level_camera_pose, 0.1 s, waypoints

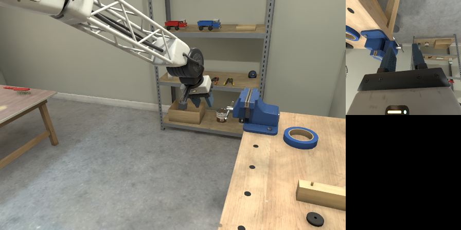R 90 400 836, 35 89 30, -88 21 43, 40. Camera 1425, -3 47 88, 100 6 0
R522600459535589530412521543040

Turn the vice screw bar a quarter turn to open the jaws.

R530603460535589529413520545040
